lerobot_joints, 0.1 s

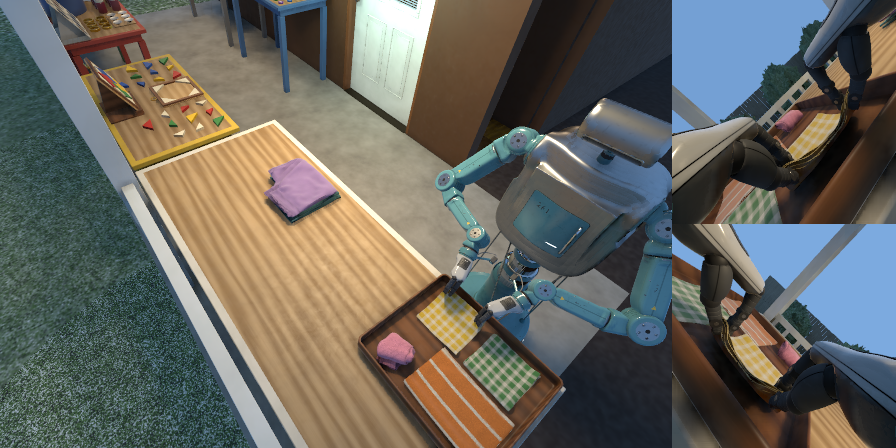R joints 33 31 -64 112 -14 -59 63, 489 -64 857, 39 11 -91, 88 25 40, 0, tips 15 37 126, 20 51 126, 3 51 126. L joints 36 33 -67 112 -14 -58 66, 492 71 856, 39 -11 -91, -88 25 -41, 0, tips 16 -37 126, 22 -51 126, 4 -51 126. Torso joints 329. Base. Camera 1223 151 1970, -41 -49 -77, -80 60 4
{"right_j1.pos": 33.0, "right_j2.pos": 30.7, "right_j3.pos": -63.8, "right_j4.pos": 111.8, "right_j5.pos": -13.8, "right_j6.pos": -59.1, "right_j7.pos": 62.7, "right_grip.pos": 0, "right_thumb_x.pos": 14.9, "right_thumb_y.pos": 36.5, "right_thumb_z.pos": 125.9, "right_index_x.pos": 20.3, "right_index_y.pos": 50.6, "right_index_z.pos": 125.6, "right_middle_x.pos": 3.1, "right_middle_y.pos": 51.2, "right_middle_z.pos": 126.2, "left_j1.pos": 35.9, "left_j2.pos": 33.0, "left_j3.pos": -67.1, "left_j4.pos": 111.7, "left_j5.pos": -13.6, "left_j6.pos": -58.2, "left_j7.pos": 66.4, "left_grip.pos": 0, "left_thumb_x.pos": 15.5, "left_thumb_y.pos": -37.0, "left_thumb_z.pos": 125.8, "left_index_x.pos": 22.0, "left_index_y.pos": -51.0, "left_index_z.pos": 125.9, "left_middle_x.pos": 4.4, "left_middle_y.pos": -51.3, "left_middle_z.pos": 125.9, "t1.pos": 329.1, "forward.pos": 0.0, "left.pos": 0.0, "turn_left.pos": 0.0}

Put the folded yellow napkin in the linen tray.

{"right_j1.pos": 32.3, "right_j2.pos": 30.3, "right_j3.pos": -63.8, "right_j4.pos": 111.5, "right_j5.pos": -14.9, "right_j6.pos": -59.2, "right_j7.pos": 63.2, "right_grip.pos": 0, "right_thumb_x.pos": 17.2, "right_thumb_y.pos": 58.6, "right_thumb_z.pos": 118.1, "right_index_x.pos": 19.5, "right_index_y.pos": 37.6, "right_index_z.pos": 120.6, "right_middle_x.pos": 4.2, "right_middle_y.pos": 44.0, "right_middle_z.pos": 122.5, "left_j1.pos": 35.4, "left_j2.pos": 32.7, "left_j3.pos": -67.2, "left_j4.pos": 111.0, "left_j5.pos": -14.4, "left_j6.pos": -57.8, "left_j7.pos": 66.6, "left_grip.pos": 0, "left_thumb_x.pos": 17.2, "left_thumb_y.pos": -60.0, "left_thumb_z.pos": 117.3, "left_index_x.pos": 19.6, "left_index_y.pos": -36.7, "left_index_z.pos": 119.8, "left_middle_x.pos": 4.8, "left_middle_y.pos": -44.4, "left_middle_z.pos": 122.0, "t1.pos": 329.1, "forward.pos": 0.0, "left.pos": -0.1, "turn_left.pos": 0.0}
